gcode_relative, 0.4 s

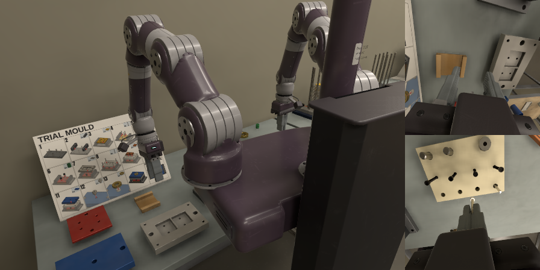R 468 -339 139, 0 -1 -100, 17 -99 1, 5. L 394 247 122, -26 -4 -96, -95 -15 26, 45. Base. Camera -378 387 644, 83 -34 -44, -40 -91 -5

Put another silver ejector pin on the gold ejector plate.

T1 G91 G1 X-33.9 Y70.8 Z9.7 A0.0 B0.0 C0.0 S5.2
